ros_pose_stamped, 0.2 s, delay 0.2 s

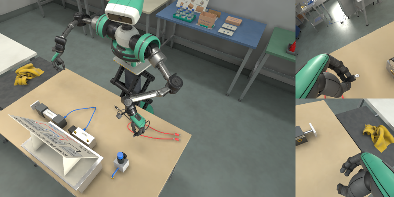R 428 -324 205, -2 43 -90, 63 -70 -34, 25, tips 15 27 124, 24 67 125, 6 67 125, -10 40 66, -22 40 59. L 425 481 163, 18 0 -98, 24 -97 4, 7, tips 14 -36 125, 24 -58 126, 6 -57 125, -10 -43 56, -22 -42 50. Base. Camera 880 918 1184, -52 -42 -74, -66 75 4
right_pose: {position: {x: 0.4281, y: -0.3243, z: 0.2049}, orientation: {x: -0.919, y: -0.327, z: -0.063, w: 0.209}}
right_gripper: {position: 0.0253}
right_thumb: {thumb_x: 0.0148, thumb_y: 0.0266, thumb_z: 0.1242}
right_index: {index_x: 0.0236, index_y: 0.0670, index_z: 0.1253}
right_middle: {middle_x: 0.0064, middle_y: 0.0669, middle_z: 0.1253}
right_ring: {ring_x: -0.0101, ring_y: 0.0405, ring_z: 0.0657}
right_little: {little_x: -0.0216, little_y: 0.0395, little_z: 0.0594}
left_pose: {position: {x: 0.4255, y: 0.4808, z: 0.1630}, orientation: {x: 0.988, y: 0.122, z: 0.090, w: 0.012}}
left_gripper: {position: 0.0070}
left_thumb: {thumb_x: 0.0138, thumb_y: -0.0358, thumb_z: 0.1246}
left_index: {index_x: 0.0241, index_y: -0.0581, index_z: 0.1258}
left_middle: {middle_x: 0.0060, middle_y: -0.0575, middle_z: 0.1253}
left_ring: {ring_x: -0.0100, ring_y: -0.0432, ring_z: 0.0557}
left_little: {little_x: -0.0220, little_y: -0.0421, little_z: 0.0504}
base: {forward: 0.0000, left: 0.0000, turn_left: 0.000}

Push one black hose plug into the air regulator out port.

right_pose: {position: {x: 0.4280, y: -0.3243, z: 0.2050}, orientation: {x: -0.919, y: -0.327, z: -0.063, w: 0.210}}
right_gripper: {position: 0.0249}
right_thumb: {thumb_x: 0.0149, thumb_y: 0.0266, thumb_z: 0.1242}
right_index: {index_x: 0.0236, index_y: 0.0673, index_z: 0.1252}
right_middle: {middle_x: 0.0061, middle_y: 0.0674, middle_z: 0.1259}
right_ring: {ring_x: -0.0101, ring_y: 0.0405, ring_z: 0.0659}
right_little: {little_x: -0.0211, little_y: 0.0396, little_z: 0.0588}
left_pose: {position: {x: 0.4286, y: 0.4863, z: 0.0853}, orientation: {x: 0.987, y: 0.147, z: 0.051, w: -0.040}}
left_gripper: {position: 0.0000}
left_thumb: {thumb_x: 0.0179, thumb_y: -0.0608, thumb_z: 0.1146}
left_index: {index_x: 0.0215, index_y: -0.0458, index_z: 0.1209}
left_middle: {middle_x: 0.0056, middle_y: -0.0474, middle_z: 0.1201}
left_ring: {ring_x: -0.0101, ring_y: -0.0434, ring_z: 0.0556}
left_little: {little_x: -0.0216, little_y: -0.0422, little_z: 0.0503}
